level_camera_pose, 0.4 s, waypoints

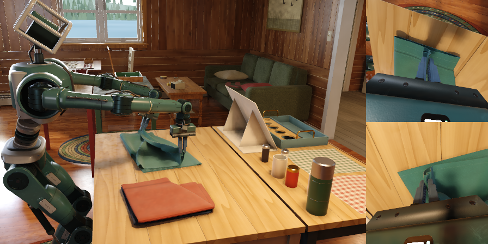R 6 607 1427, -1 100 -1, -95 -1 -31, 8. L -220 635 1794, -35 93 -12, 88 37 29, 6. Base. Camera 1462, 0 31 95, 100 -1 0
R501652607499600499405499469008 L445659699465593488588537529006 B500500500

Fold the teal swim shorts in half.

R504660607500600499405500469006 L446662699461591487586541529005
